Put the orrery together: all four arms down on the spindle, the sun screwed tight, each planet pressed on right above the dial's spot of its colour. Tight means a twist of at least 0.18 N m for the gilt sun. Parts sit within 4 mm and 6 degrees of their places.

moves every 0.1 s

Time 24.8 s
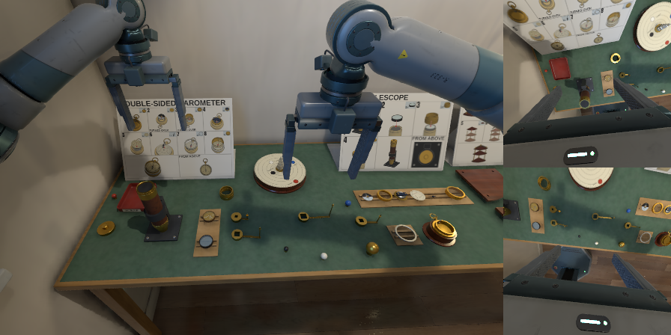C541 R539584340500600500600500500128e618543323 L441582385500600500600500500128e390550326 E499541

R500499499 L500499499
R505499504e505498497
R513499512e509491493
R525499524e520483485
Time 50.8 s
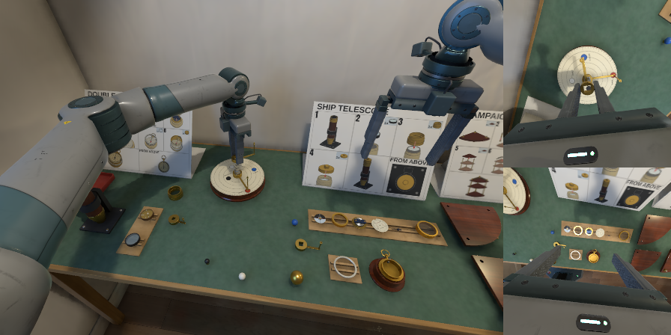C542 R584584349500600500598500482128e642535289 L491630405500600500544500410033e426561349 E510542

hold
L499499498
hold
hold
L499499499
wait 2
L500507499500499500500
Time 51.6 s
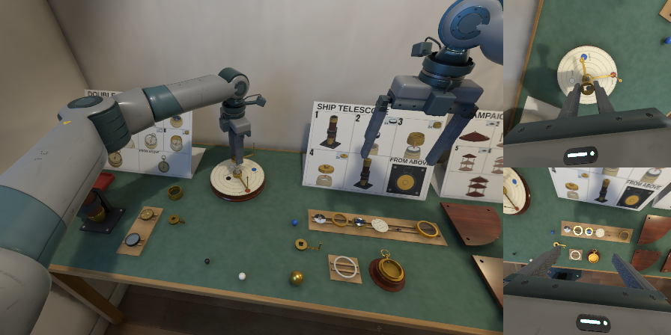C542 R584584349500600500598500482128e642535289 L491630405500600500544500410033e426561349 E510542

L500516499
L500526499
L500531499
L500528499
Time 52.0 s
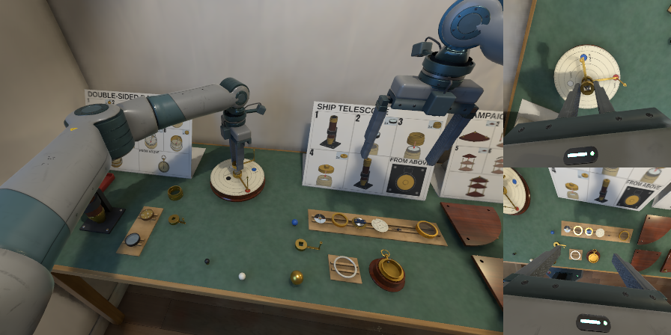C542 R584584349500600500598500482128e642535289 L491639405500600500545500411033e427565349 E510542

L500522499
L500516499
L500512499
L499508498
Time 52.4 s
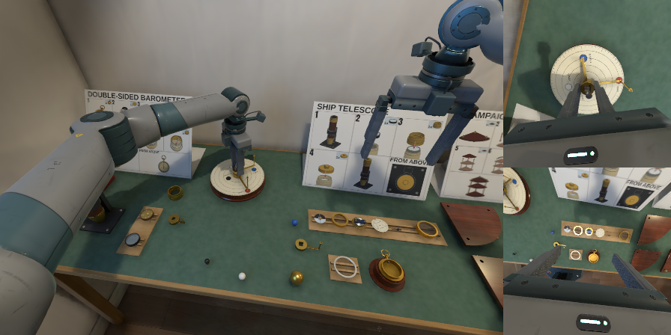C542 R584584349500600500598500482128e642535289 L491644405500600500545500411033e428568348 E510542

hold
hold
L499500499500500500514
L499500499500500500511
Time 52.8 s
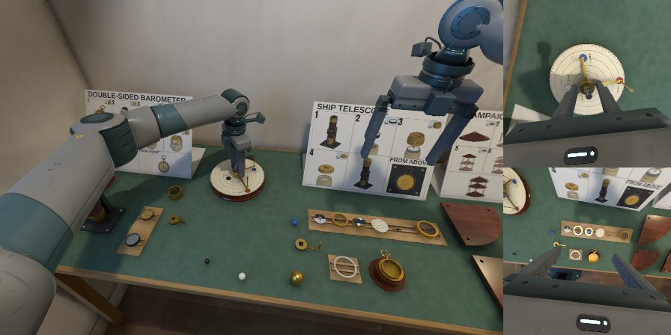C542 R584584349500600500598500482128e642535290 L491645405500600500545500411047e427569348 E510542

hold
L500499499
L500497499
L500488499e504492502
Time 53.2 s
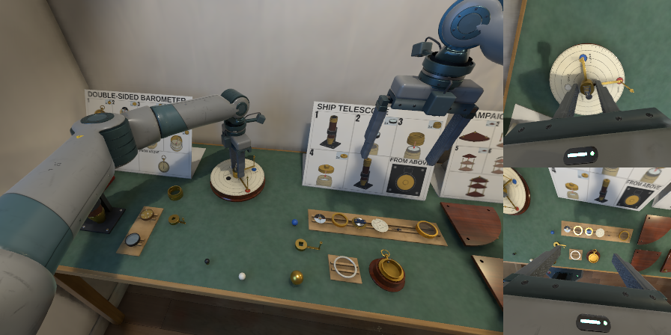C542 R584584349500600500598500482128e642535289 L491645405500600500545500411044e427569348 E510542

L499477499
L498462499
L499453497500501500505
L507452487500504500500
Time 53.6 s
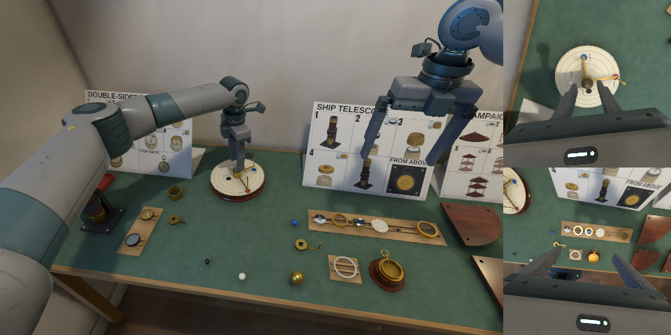C542 R584584349500600500598500482128e642535289 L491636405500600501545500411049e426564349 E510542

L516460474499507500497
L527474460499511500500e502487501
L534487450499514500500
L539496445500516500507
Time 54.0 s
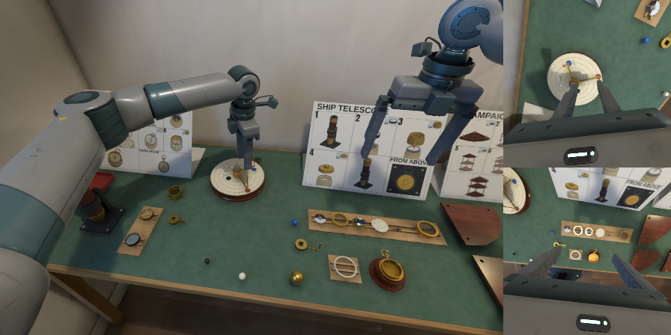C542 R584584349500600500598500482128e642535290 L499625393500600501533501406047e426558349 E510542

L540501442499516500500
L541503441499516500500
L542504441499517500500
L542504440499517500500
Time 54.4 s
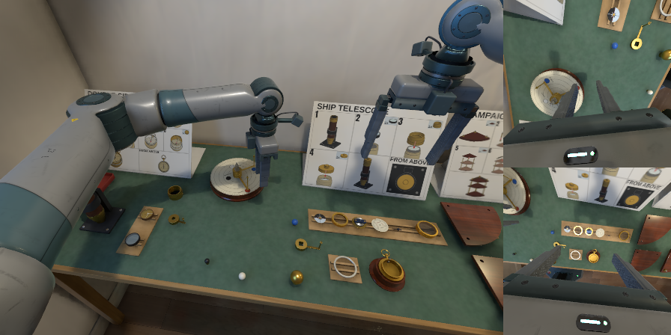C542 R584583349500600500598500482128e642535290 L513626374500600500516501401046e430560350 E510542

L541503440499517500500e527504502
L540503440499517500500e531504502
L541503441500517500500e536502502
L540505441500516500500
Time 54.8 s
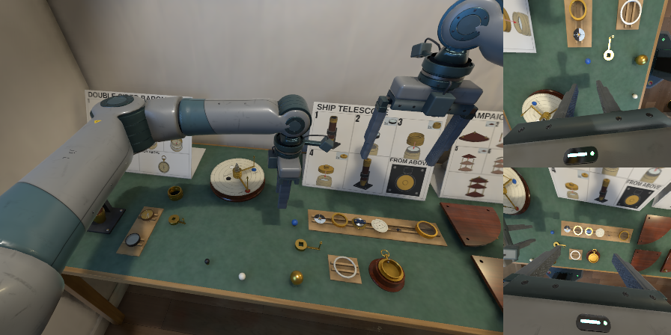C542 R584584349500600500598500482128e642535290 L526628356499600501497501400046e440561350 E510542

L539507444500516500500
L534514450499514499500
L528522458499512499500
L518526472
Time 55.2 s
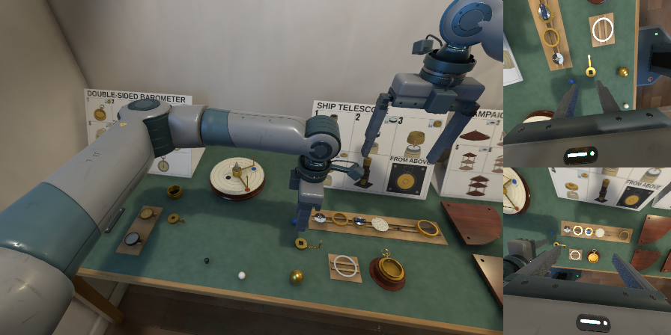C542 R584583349500600500598500482128e642534290 L536632340500600500482500402046e451563350 E510542

L509525485
L503517495
hold
hold
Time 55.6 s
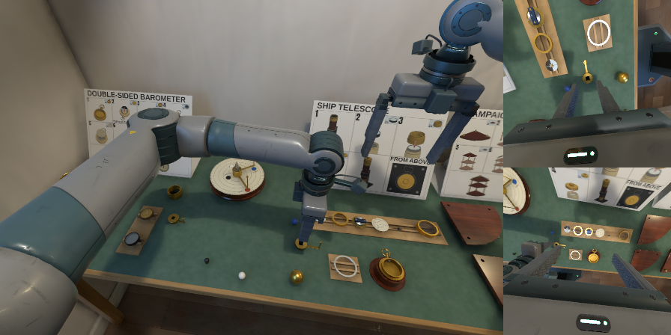C542 R584583349500600500598500482128e642534290 L538638338500600500480500402046e454567349 E510542

hold
hold
L499508498
L499517497
L499530497
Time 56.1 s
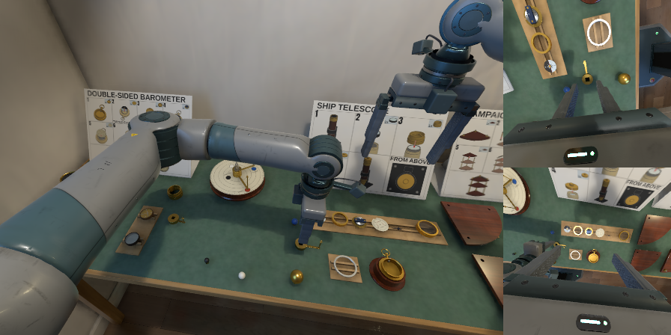C542 R584583349500600500598500482128e642534290 L538641338500600500480500402046e454569349 E510542

L499537497
L499536498
L499529498
L499520499
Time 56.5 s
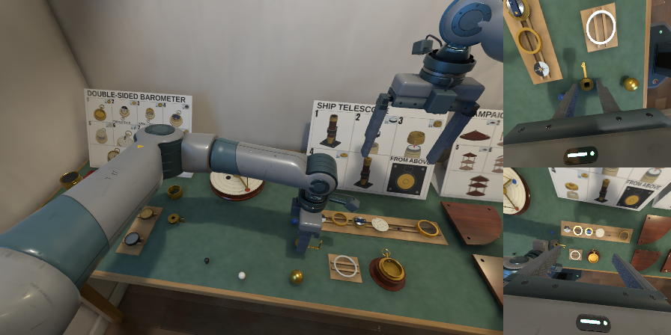C542 R584583349500600500598500482128e642534290 L538652337500600500480500402046e454576348 E510542

L499512499
L499507499
L499505499
hold
